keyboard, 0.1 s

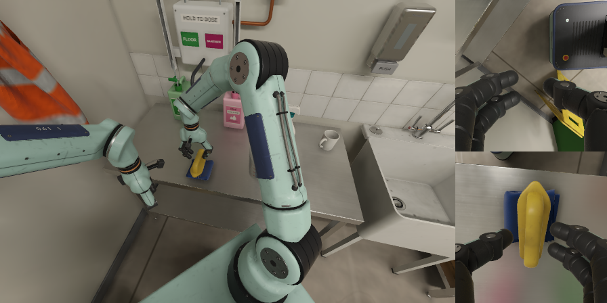R -145 681 570, 0 100 0, -98 0 20, 47, tips 0 -35 176, 15 34 178, -15 34 178. L -268 595 308, 0 100 0, 54 0 -84, 31, tips 0 27 176, 15 -26 178, -15 -26 178. Camera 816, 0 76 65, 100 0 0

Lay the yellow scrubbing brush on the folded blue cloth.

R> d7 r12 s12 L> x1
